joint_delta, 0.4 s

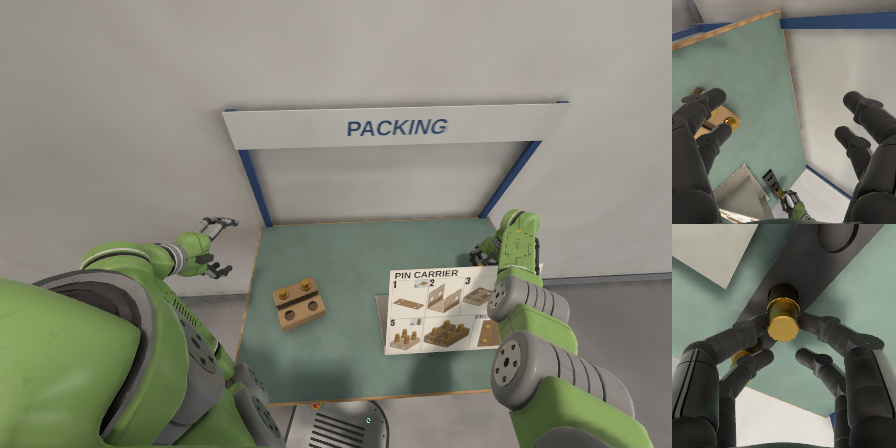R joints 18 51 0 34 150 91 80, 666 -394 74, 11 -8 -99, 57 82 0, 22, tips 18 -19 147, 18 19 147, -18 18 147, -18 -18 147. L joints 59 -25 43 129 101 -148 -151, 372 379 332, 71 0 -71, 71 0 71, 103, tips 19 60 147, 18 -59 147, -18 -59 146, -18 59 146. Torso joints 840. Base. Head 14 50. Camera 108 18 832, 62 16 -77, 24 -97 0

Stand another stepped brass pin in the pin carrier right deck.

R500497502503500501500481t500527486i500462479m500465481r500535481 L501500500500501500500501t500500500i500500500m500500500r500500500 B500500500
